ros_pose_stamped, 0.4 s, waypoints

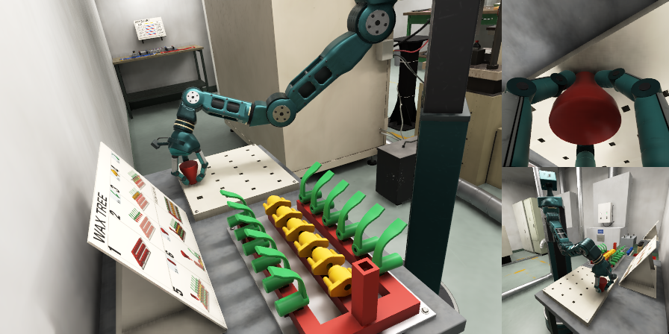R 567 302 896, 0 0 -100, -24 -97 0, 27, tips 0 -22 153, 18 10 152, -19 11 152. Base. Camera -58 1035 1369, 43 -78 -44, -90 -43 -13
pose: {position: {x: 0.5666, y: 0.3021, z: 0.8956}, orientation: {x: 0.993, y: -0.121, z: 0.001, w: 0.000}}
gripper: {position: 0.0265}
thumb: {thumb_x: 0.0000, thumb_y: -0.0215, thumb_z: 0.1525}
index: {index_x: 0.0182, index_y: 0.0105, index_z: 0.1525}
middle: {middle_x: -0.0192, middle_y: 0.0111, middle_z: 0.1519}
base: {forward: 0.0000, left: 0.0000, turn_left: 0.000}

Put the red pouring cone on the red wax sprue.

pose: {position: {x: 0.5628, y: 0.3108, z: 0.9274}, orientation: {x: 0.997, y: -0.074, z: 0.033, w: 0.003}}
gripper: {position: 0.0113}
thumb: {thumb_x: 0.0000, thumb_y: -0.0080, thumb_z: 0.1465}
index: {index_x: 0.0001, index_y: 0.0010, index_z: 0.1430}
middle: {middle_x: -0.0042, middle_y: 0.0026, middle_z: 0.1444}
base: {forward: -0.0002, left: -0.0001, turn_left: 0.000}
